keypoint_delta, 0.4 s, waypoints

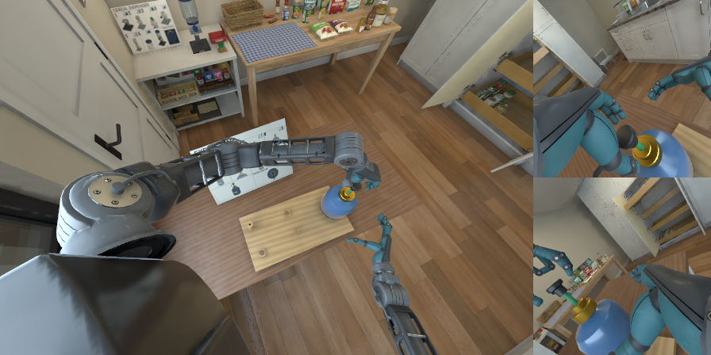R 364 684 133, -51 28 82, 85 0 53, 96, tips 16 -36 106, 21 130 107, 4 130 108, -12 131 105. L 321 580 254, 2 100 2, -100 2 5, 67, tips 15 -6 125, 24 -88 126, 6 -87 125, -10 -41 63. Base. Camera 1667, 0 90 44, 100 0 0

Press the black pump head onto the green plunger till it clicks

Rt500500500i500500499m500500500r500500500 L500474500488501501514500500t500507500i500492500m500492500r500500502 B500500500
